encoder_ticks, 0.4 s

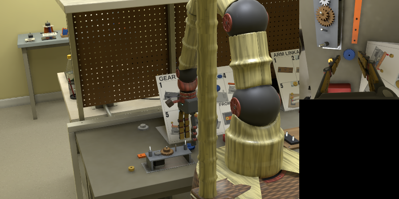R joints 8 17 38 98 0 27 83, 521 -69 56, -1 0 -100, 100 -2 -1, 63. Torso joints 247. Base. Camera -763 663 783, 86 -38 -35, -42 -91 -5
2141,2237,2485,3168,2047,2353,2994,63,247,0,0,2048

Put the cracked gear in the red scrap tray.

2097,2148,2459,3223,2048,2412,3074,63,247,0,0,2048
